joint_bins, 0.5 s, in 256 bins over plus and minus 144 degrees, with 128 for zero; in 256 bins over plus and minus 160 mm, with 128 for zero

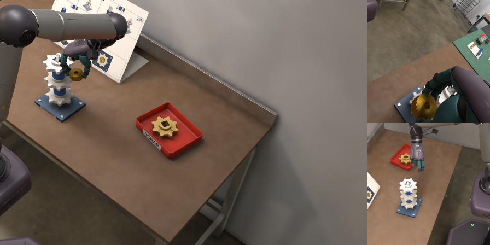R joints 13 25 4 90 30 86 -126, 467 25 253, 0 0 -100, -34 94 0, 36, tips 15 20 124, 24 71 125, 6 72 125, -10 43 56, -22 41 51. Torso joints 691. Camera -409 -765 1320, 63 28 -73, 54 -83 15

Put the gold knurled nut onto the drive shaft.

123 133 132 119 122 135 123 56 129 128 127 128 128 128 128 128 128 128 128 128 128 129 128 128
